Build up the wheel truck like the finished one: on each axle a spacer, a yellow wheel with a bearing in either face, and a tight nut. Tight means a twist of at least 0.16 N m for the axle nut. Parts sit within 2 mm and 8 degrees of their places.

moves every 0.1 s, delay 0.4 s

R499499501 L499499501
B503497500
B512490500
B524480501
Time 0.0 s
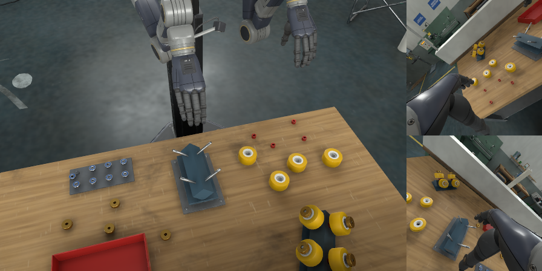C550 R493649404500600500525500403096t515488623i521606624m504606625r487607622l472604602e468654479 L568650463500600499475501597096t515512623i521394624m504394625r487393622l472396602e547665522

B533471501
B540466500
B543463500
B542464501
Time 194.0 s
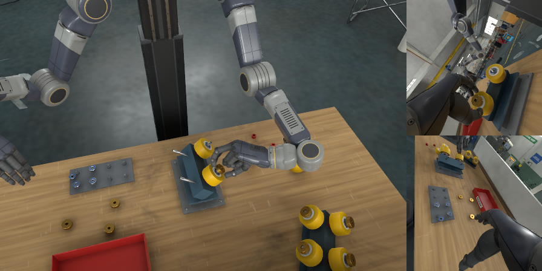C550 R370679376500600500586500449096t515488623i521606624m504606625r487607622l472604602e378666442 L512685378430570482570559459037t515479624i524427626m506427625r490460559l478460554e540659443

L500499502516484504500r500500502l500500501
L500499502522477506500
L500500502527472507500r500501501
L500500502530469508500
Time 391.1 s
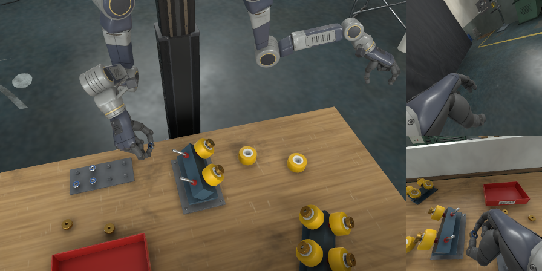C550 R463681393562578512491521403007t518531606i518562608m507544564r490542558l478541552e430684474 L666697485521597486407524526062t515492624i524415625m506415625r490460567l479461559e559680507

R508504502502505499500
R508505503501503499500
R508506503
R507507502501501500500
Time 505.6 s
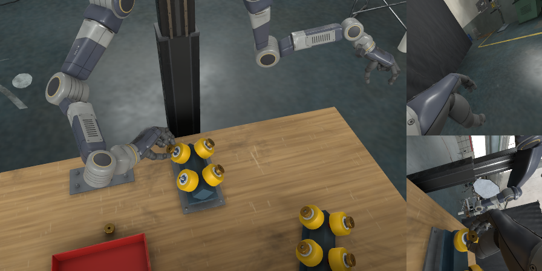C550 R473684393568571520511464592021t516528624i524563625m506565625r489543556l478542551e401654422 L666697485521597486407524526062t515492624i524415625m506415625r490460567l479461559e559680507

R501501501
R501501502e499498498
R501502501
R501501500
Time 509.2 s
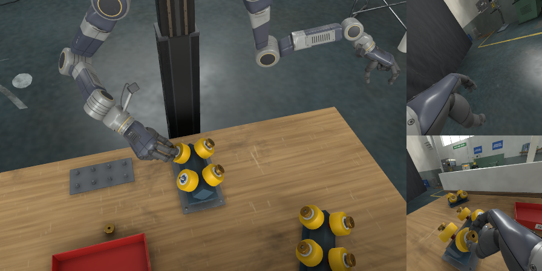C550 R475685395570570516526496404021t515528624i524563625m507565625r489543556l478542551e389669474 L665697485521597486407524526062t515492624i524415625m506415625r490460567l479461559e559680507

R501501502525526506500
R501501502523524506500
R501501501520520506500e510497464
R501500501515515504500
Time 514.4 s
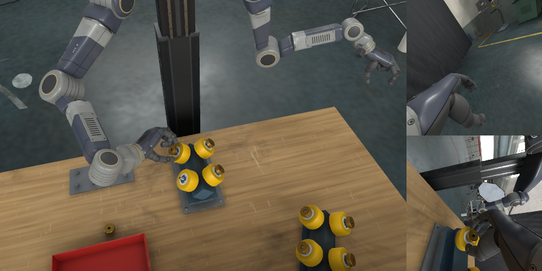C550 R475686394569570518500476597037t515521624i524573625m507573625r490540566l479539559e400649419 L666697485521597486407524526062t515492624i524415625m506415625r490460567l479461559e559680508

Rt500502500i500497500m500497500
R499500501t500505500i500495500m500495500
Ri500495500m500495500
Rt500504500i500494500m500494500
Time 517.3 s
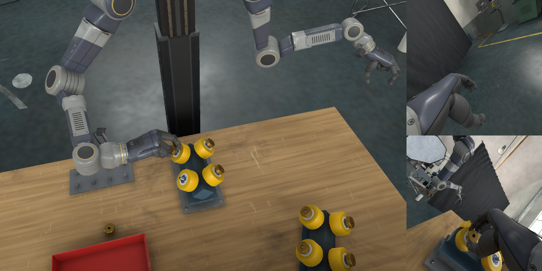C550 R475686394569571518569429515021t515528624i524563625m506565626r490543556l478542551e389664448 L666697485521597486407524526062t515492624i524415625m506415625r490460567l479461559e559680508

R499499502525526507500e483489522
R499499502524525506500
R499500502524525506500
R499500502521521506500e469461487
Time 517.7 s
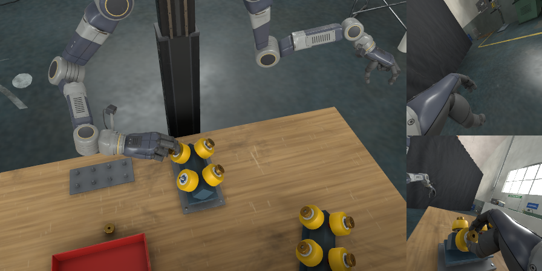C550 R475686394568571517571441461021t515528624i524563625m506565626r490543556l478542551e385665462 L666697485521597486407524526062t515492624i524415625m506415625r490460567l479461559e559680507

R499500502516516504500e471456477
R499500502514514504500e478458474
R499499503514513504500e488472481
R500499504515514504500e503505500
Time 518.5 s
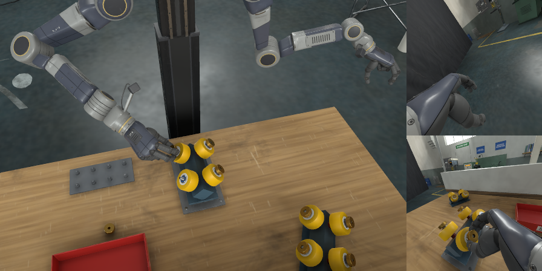C550 R475686395568571518535489407021t514528624i524563625m506565626r490543556l478542551e369642457 L666697485521597486407524526062t515492624i524415625m506415625r490460567l479461559e559680507

R499499501525526507500
R499499502525525507500
R499499502523523507500
R499499502520520506500
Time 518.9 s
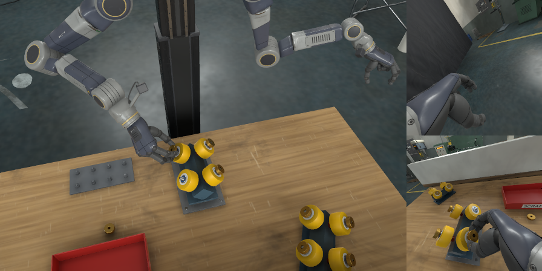C550 R475685395569571518508517402020t514529624i524564625m506566626r490543556l478542551e375654459 L666697485521597486407524526062t515492624i524415625m506415625r490460567l479461559e559680507

R499499502515514504500
R499499502509509502500
R499499502504504501500
hold
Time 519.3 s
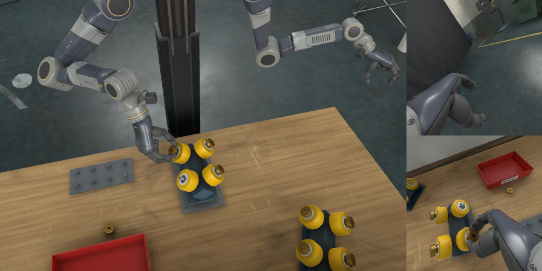C550 R475685394568571517465552422020t514529624i524564625m506566626r490543556l478542551e387660445 L666697485521597486407524526062t515492624i524415625m506415625r490460567l479461559e559680507

hold
Rt502511497i498492498m500492497
Rt501504499i499497499m500497499
Rt500499500i500501500m500501500
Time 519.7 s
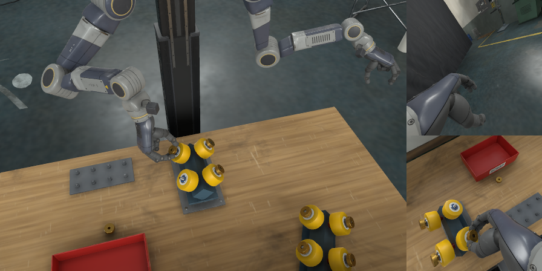C550 R475685394568571517455560434021t514529624i524564625m506566626r490543556l478542551e389661442 L666697485521597486407524526062t515492624i524415625m506415625r490460567l479461559e559680507

R499499502500500500500t500498500i500502500m500502500
R499499502t500497500i500503500m500503500
Rt500496500i500503500m500504500
Rt500494500i499507499m500506499r500500503l500499501
Ri499507499m500504499r500499504l501498505
Ri499504500r500498507l500499504
Rr500499504l500499503
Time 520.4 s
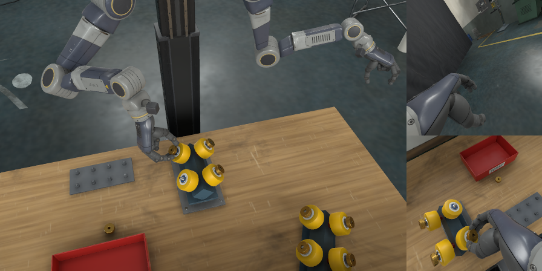C550 R475685395568571517455560434026t515527624i524567626m506569626r490543556l478542551e389660441 L666697485521597486407524526062t515492624i524415625m506415625r490460567l479461559e559680508

R499500501499499500500i500499500r500501503l500500502
R499500501496496499500r500500502e495497503
R500499501492492498500m500499500l500500502
R499499501486485496500r500500502
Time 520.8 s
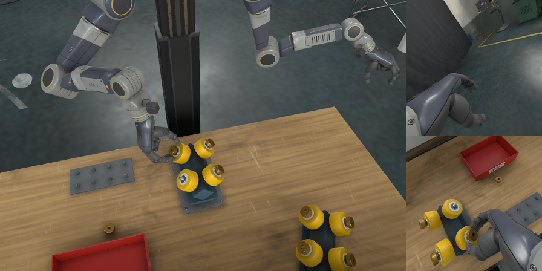C550 R475685395568571518455560434038t514521624i523574625m506574625r490541562l478540555e389660441 L666697485521597486407524526062t515492624i524415625m506415625r490460567l479461559e559680507

R499500502479478494500r500500502l500500502
R499500502473472493500e478493539
R499499502470469492500r500499501l501500501
R498499501472471492500
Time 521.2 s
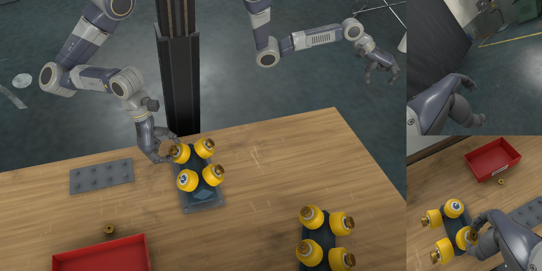C550 R476685395568571518463554425037t514521624i523573625m506573625r490541564l478540557e386660446 L666697485521597486407524526062t515492624i524415625m506415625r490460567l479461559e559680508

R498500501475474493500l501499501
R499500501478477494500e475458487
R498500500482483495500
R497500499486487496500
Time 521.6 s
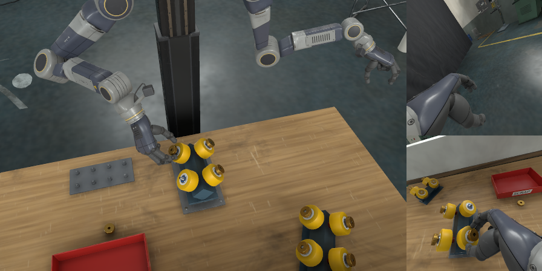C550 R476685395568571518506519402037t514521624i523573625m506573625r490541566l478540559e376654460 L666697486521597486407524526062t515492624i524415625m506415625r490460567l479461559e559680507

R498500499487488497500e503509507
R499500500487487497500
R500500501486485496500
R500499501481480495500
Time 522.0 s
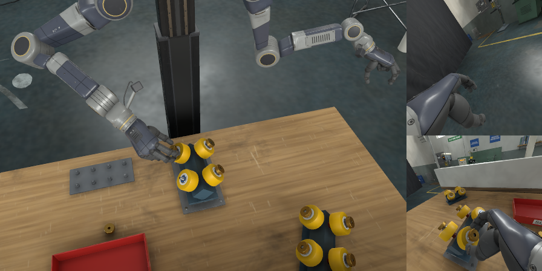C550 R475686395568571518534491407037t514521624i523573625m506573625r490540566l479539560e369642456 L666697485521597486407524526062t515492624i524415625m506415625r490460567l479461559e559680507

R500500501476475494500
R500500501473471493500e525525490
R500500501470469492500
R499500500468467492500e517506464
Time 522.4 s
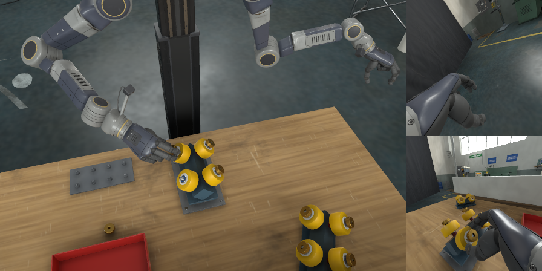C550 R475686395568571517554467422037t514521624i523573625m506573625r490540566l479539560e377656464 L666697485521597486407524526062t515492624i524415625m506415625r490460567l479461559e559680507

R499500501467466492500
R499500501467466492500e512490454
R500500501468467492500
R499500500468467492500e514482454
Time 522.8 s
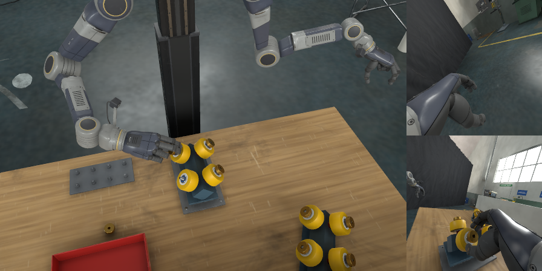C550 R475686395569571517572437473037t514521624i523573625m506573625r490540566l479539560e386664455 L666697485521597486407524526062t515492624i524415625m506415625r490460567l479461559e559680507

R499500500468467492500
R500500501468467492500
R500500501468466492500e514478466
R500499500470469492500
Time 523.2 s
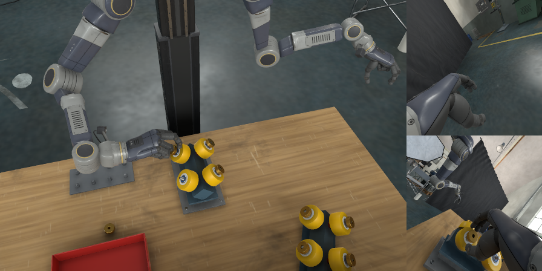C550 R475686394569571517560432543037t514521624i523573625m506573625r490540566l479539560e392659435 L666697485521597486407524526062t515492624i524415625m506415625r490460567l479461559e559680507

R500499500474473493500
R500499501480479495500
R499499501487486497500
R499500500493493498500e501493495
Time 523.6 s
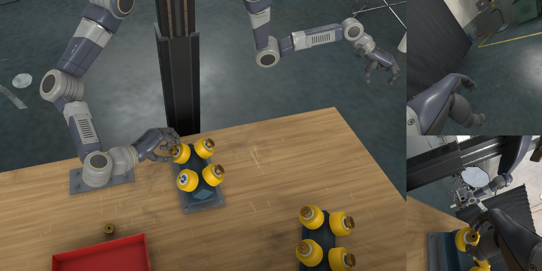C550 R475686394569571518517461591037t514521624i523573625m506573625r490540566l479539560e398650421 L666697485521597486407524526062t515492624i524415625m506415625r490460567l479461559e559680508

R499500500
hold
R499500501500500500500m500499500
Rt501504500i500496500m500495500
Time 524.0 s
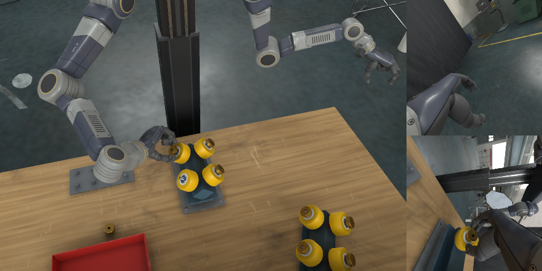C550 R475686394569570518488486598037t514521624i523573625m506573625r490540566l479539560e400646417 L666697485521597486407524526062t515492624i524415625m506415625r490460567l479461559e559680508

hold
Rt500504500m500495500
Rt500503500i500496500m500495500
Rt500503500m500495500
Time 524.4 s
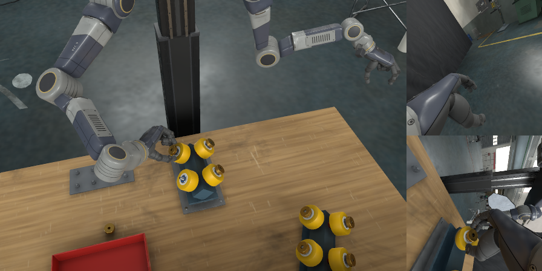C550 R475686394569570518487488598035t515521624i523573625m506571625r490540566l479539560e400646417 L666697485521597486407524526062t515492624i524415625m506415625r490460567l479461559e559680508

Rt500503500i500496500m500500499
Rt500504500i500496500m500501499
Rt500499500i500501500m500499499
R499499501502502501500t500505499i500498500m500494499r500500499l500500499
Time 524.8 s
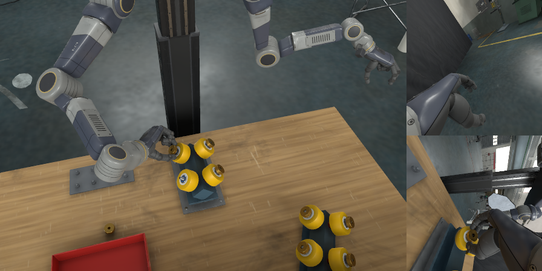C550 R475686394569570518487487598026t515526624i523568625m506566626r490540566l479539560e400646417 L666697485521597486407524526062t515492624i524415625m506415625r490460567l479461559e559680508

R499499502505505502500t501510497i499496498m500492498r500500497l500500497
R499500501504505501500t501509498i499496499m500494499l501500497
Rt501509498r500500497
Rt501511497i500496499m500494498r500500497l501501497
hold
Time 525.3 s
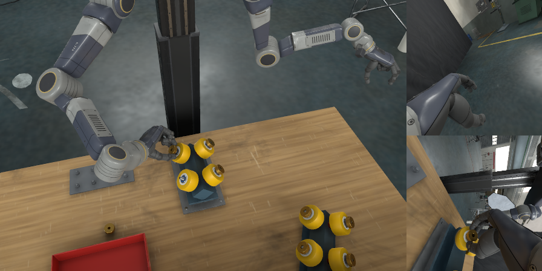C550 R475686394568571518490485598024t515527624i524567625m506566625r490540566l479539559e400647417 L666697485521597486407524526062t515492624i524415625m506415625r490460567l479461559e559680507

Rm500493497r500500497
Rr500501497l500500498
hold
R498500501m499493498r500501497l500500498
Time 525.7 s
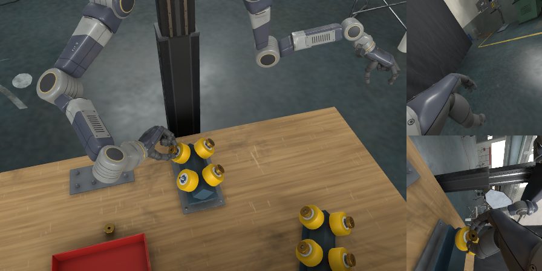C550 R475686394569570518493482598022t515528624i524566625m507565625r490540562l479539555e400647418 L666697485521597486407524526062t515492624i524415625m506415625r490460567l479461559e559680508

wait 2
R499500501509509502500t502512497i499496499r500501499l500501499
R499500501517517504500r500501499
R499500501521522505500t503513497i499495499m500492497e493511514
R499500502524525506500t503514496i499494499m500491497r500501499l500501499
R498500502525526507500t503516496
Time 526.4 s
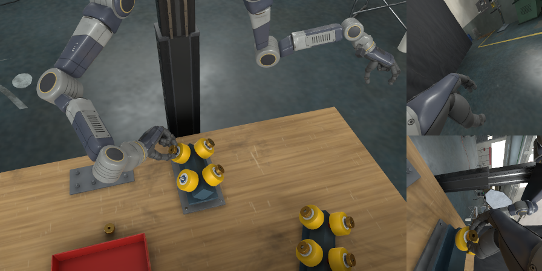C550 R475686394569570518493482598022t514528624i524566625m506565625r490541557l479540552e400647418 L666697485521597486407524526062t515492624i524415625m506415625r490460567l479461559e559680508

R498500502525526507500
R499500502525526506500m500490496e487515528
R499500502525526506500i499494498
R499500502525526506500
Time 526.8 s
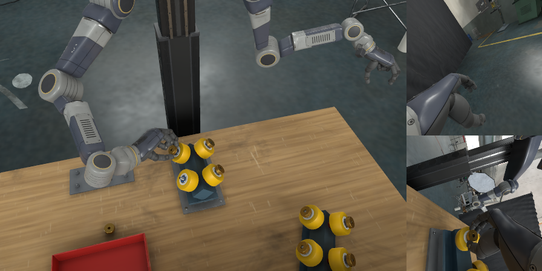C550 R475686394569570518530450581022t514528624i524565625m506565625r490542556l478541551e396654427 L666697485521597486407524526062t515492624i524415625m506415625r490460567l479461559e559680508

R499500502525526506500e490512535
R499500501524526507500
R498500501524526507500
R498500501525526506500e490504535
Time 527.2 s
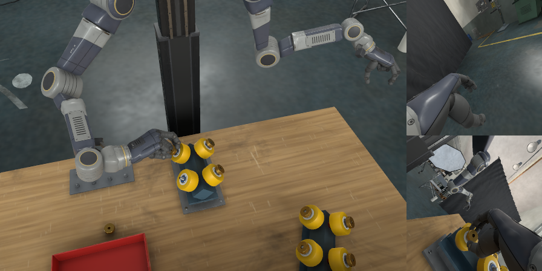C550 R475686394569571518558432545021t514529624i524565625m506565625r490543556l478542551e392659436 L666697485521597486407524526062t515492624i524415625m506415625r490460567l479461559e559680507

R499500501525526506500
R499500501525526507500
R499500501525526507500e481487520
R499500502524525507500
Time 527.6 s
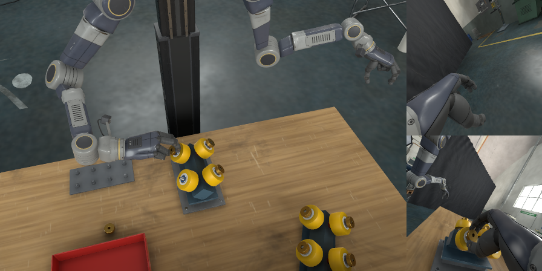C550 R475686394568571517573432492021t515529624i524566625m506565625r490543556l478542551e388664452 L666697485521597486407524526062t515492624i524415625m506415625r490460567l479461559e559680508

R499500502523524506500
R499500502519520505500
R499500502514515504500e478463481
R499500501511512504500
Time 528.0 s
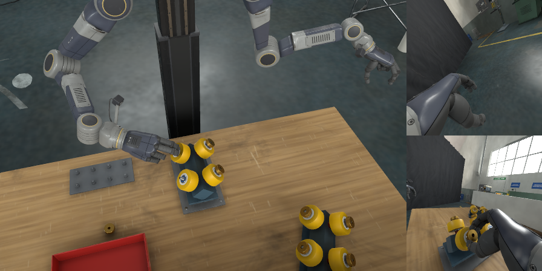C550 R475686394568571518562456435021t516529624i524566625m506565625r490543556l478542551e379659464 L666697485521597486407524526062t515492624i524415625m506415625r490460567l479461559e559680507

R499500501511511503500e487462474
R500499502512511503500e495484488
R500499502513513503500e506516508
R500500502514515503500
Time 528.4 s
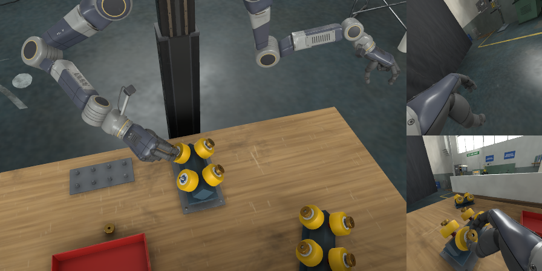C550 R475686395568571517542481411021t516529624i524566625m506565625r490543556l478542551e369643457 L666697485521597486407524526062t515492624i524415625m506415625r490460567l479461559e559680507

R500500502516517504500
R500500501520520506500
R500500501523524507500
R500500500525526507500e526526482
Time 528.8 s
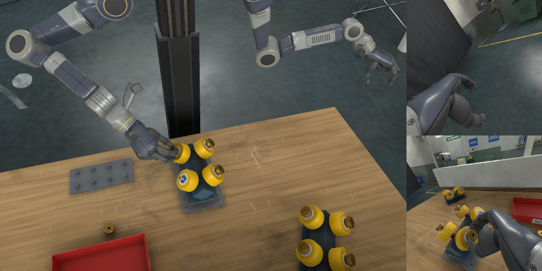C550 R475686395568571518525500403021t516529624i524566625m506565625r490543556l478542551e370645458 L666697485521597486407524526062t515492624i524415625m506415625r490460567l479461559e559680507

R500500500525526506500
R499500501523524506500
R499500501520520505500
R499500501515514504500e511499476
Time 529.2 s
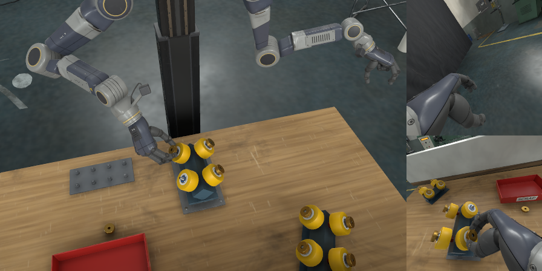C550 R475686395568571517492531405021t516529624i524566625m506565625r490543556l478542551e380657455 L666697485521597486407524526062t515492624i524415625m506415625r490460567l479461559e559680507

R499500501510509503500
hold
R499500501501501500500
hold
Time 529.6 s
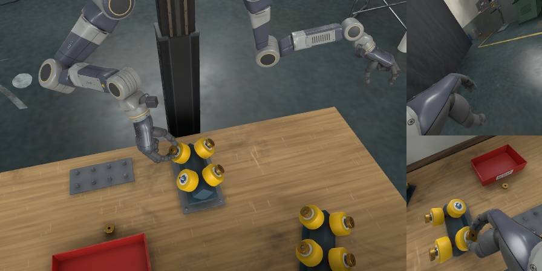C550 R475686395568571517460556428021t516529624i524565625m506564625r490543556l478542551e387660443 L666697485521597486407524526062t515492624i524415625m506415625r490460567l479461559e559680507

hold
Rt500510497i500497499m500494497
Rt500503499i500499500m500498499
Rt500499500i500501500m500501500
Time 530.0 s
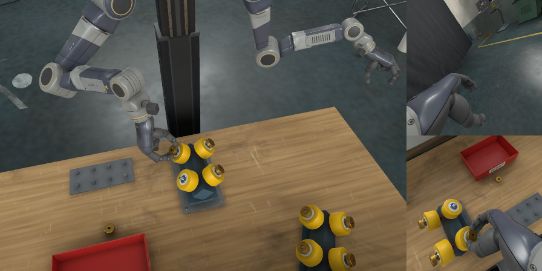C550 R475686395568571518455560434021t516529624i524565625m506564625r490543556l478542551e388660441 L666697485521597486407524526062t515492624i524415625m506415625r490460567l479461559e559680507

Rt500498500i500502500m500502500
Rt500497500i500504500m500503500
Rt500496500i500505500m500504500
Rt500495500i500505500m500506500r500500503l500499504
Rm500505500r500499504l500499503
Rr500498507l501498506
Rr500499504l500499503
Rt499500500r499500504
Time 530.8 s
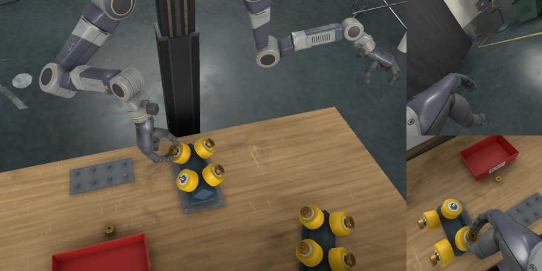C550 R475686395568571518455560434030t516524624i524570625m507569625r490543556l478542551e388660441 L666697485521597486407524526062t515492624i524415625m506415625r490460567l479461559e559680507

R500499501496496499500r500500502l500500502
R500499501492491498500r500500502
R499499501485485496500r500500502
R499499501479478494500r500500502l500500502e482498532
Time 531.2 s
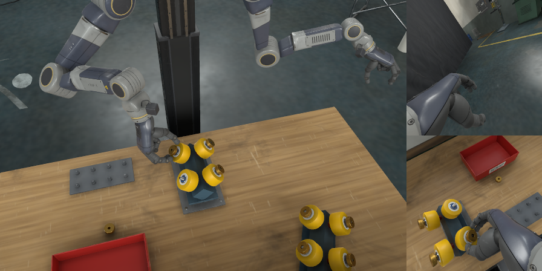C550 R475686395568571518455560434037t516521624i524573625m507573625r490541563l478540556e388660441 L666697485521597486407524526062t515492624i524415625m506415625r490460567l479461559e559680507

R499499502473472493500r500499501
R498499502470469492500e475484534
R499499501472471492500
R499500501475475493500
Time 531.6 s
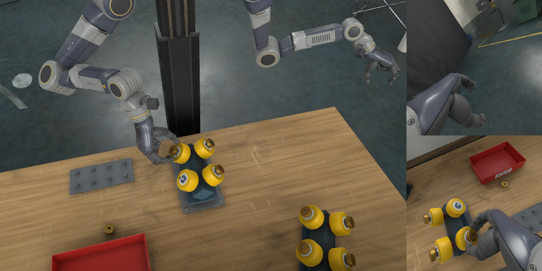C550 R475686395568571518471548417036t515521624i524573625m507573625r490541565l478540558e383660451 L666697485521597486407524526062t515492624i524415625m506415625r490460567l479461559e559680507

R499500501478478493500e475457488
R498500500483482495500
R497500498486487496500
R498500499487488496500e505515511
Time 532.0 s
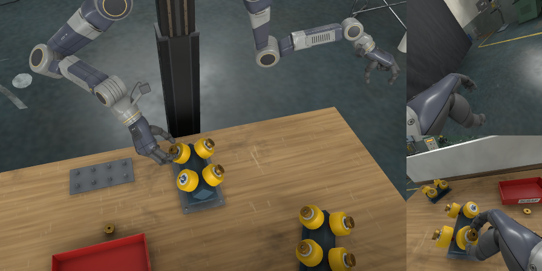C550 R475686395568571518516510402036t515521624i524573625m507573625r490540566l478540559e373651460 L666697486521597486407524526062t515492624i524415625m506415625r490460567l479461559e559680507

R499500501487487497500
R500499502485485497500
R500499501481480495500
R499500500476475494500
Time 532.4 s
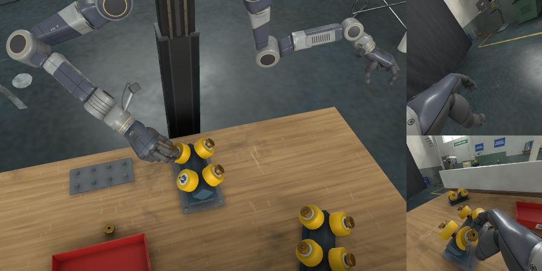C550 R475686395568571517540484410036t515521624i524573625m507573625r490540566l478540559e369643458 L666697485521597486407524526062t515492624i524415625m506415625r490460567l479461559e559680507

R499500500472472493500e526525490
R499501500470469492500
R498501501468467492500
R499501501468466492500e513497457
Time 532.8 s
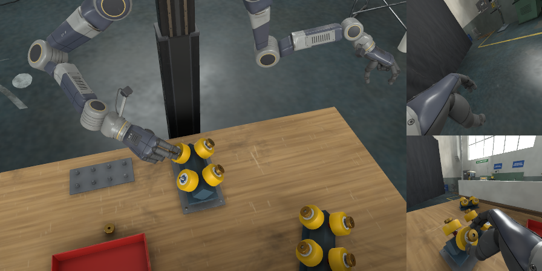C550 R475686395568571517557464426036t515521624i524573625m507573625r490540566l478540559e376656464 L666697486521597486407524526062t515492624i524415625m506415625r490460567l479461559e559680508

R499500501468466492500
R500500501467467492500e512485453
R500500501467467492500
R500499500468466492500
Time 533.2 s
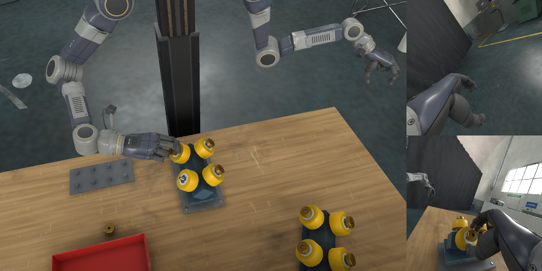C550 R474686394569571517573434481036t515521624i524573625m507573625r490540566l478540559e387664455 L666697485521597486407524526062t515492624i524415625m506415625r490460567l479461559e559680507

R501499500468466492500e516479461
R501500500468467492500
R500500500471470493500
R500499501474473493500e509482480
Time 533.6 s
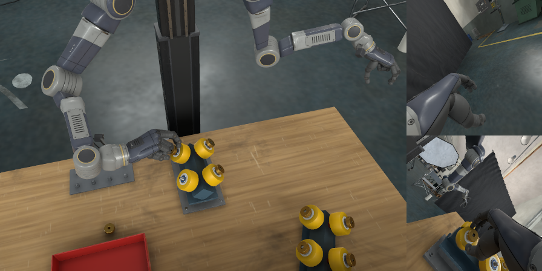C550 R474686394569571517551437558036t515521624i524573625m507573625r490540566l478540559e394657431 L666697485521597486407524526062t515492624i524415625m506415625r490460567l479461559e559680507

R499499501480479495500
R499499501487486497500
R499499501493493498500
R499499501497498499500
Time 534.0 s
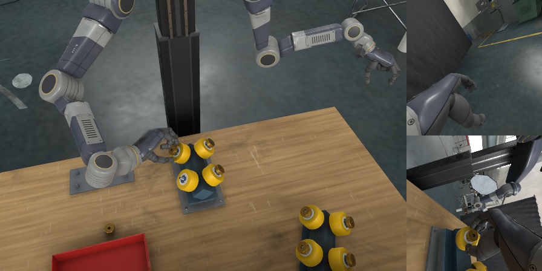C550 R475686394569571518512465593036t515521624i524573625m507573625r490540566l478540559e399650421 L666697485521597486407524526062t515492624i524415625m506415625r490460567l479461559e559680508

hold
R499500501500500500500t500501500i500501500
Rt500505500i500497500m500496500
hold
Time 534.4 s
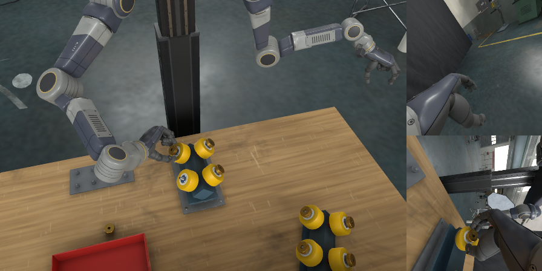C550 R475686394569570518488487598036t515521624i524573625m507573625r490540566l478540559e400646417 L666697485521597486407524526062t515492624i524415625m506415625r490460567l479461559e559680507

Rt500505500m500496500
Rt500504500i500497500m500496500
Rt500504500i500497500m500496500
Rt500504500m500496500
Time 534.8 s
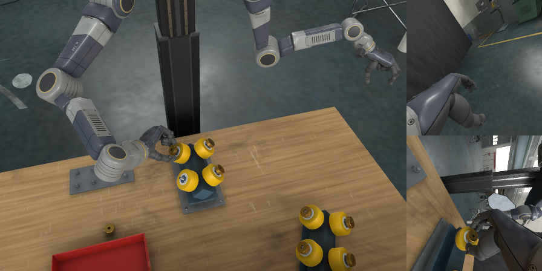C550 R475686394569570518487488598031t515524624i524571625m507570625r490540566l478540559e400646417 L666697485521597486407524526062t515492624i524415625m506415625r490460567l479461559e559680507

R499500501502502501500t500499500i500497501m500501500
R499500501505505501500i500497501
R499500501505505501500i500496501
Rt500501500i500499500m500499500
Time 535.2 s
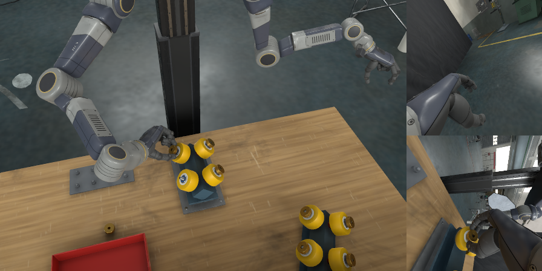C550 R475686394569570518487488598025t515527625i524567625m507567625r490540566l478540559e400646417 L666697485521597486407524526062t515492624i524415625m506415625r490460567l479461559e559680507

Rt501507499i499497499m500497499l501500499
Rt501509498i499496498m500496499r500500497l501500497
Rt501509498i499495498
R499500501505505501500t501510497i499494498m499495498r500500497
